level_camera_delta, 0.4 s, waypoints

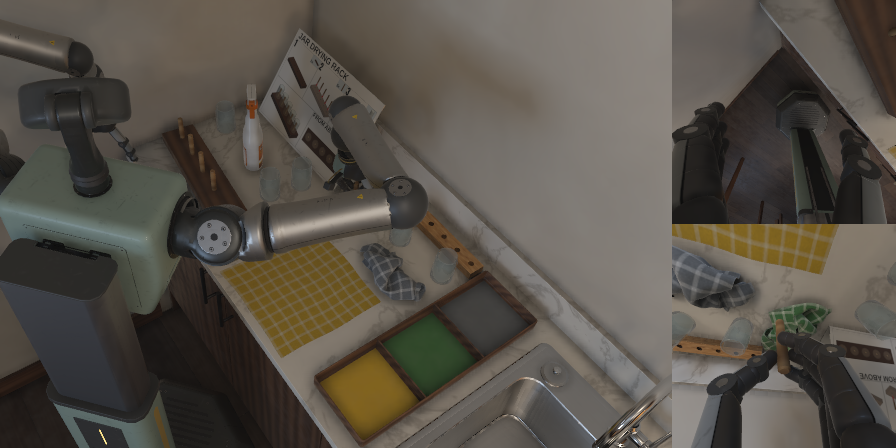R 143 1222 1158, 18 96 22, -79 0 61, 10, tips 0 -16 144, 23 2 146, 0 12 147, -23 5 146. L -509 1226 1245, 0 100 0, 97 0 -22, 126, tips 0 76 145, 23 -74 147, 0 -74 147, -23 -74 147. Base. Camera 2320, 6 76 64, 100 -8 0

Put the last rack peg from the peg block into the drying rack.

R414505513499480500490t500504499i500499500m500493497r500500500 L500500500500500500500 B500500500
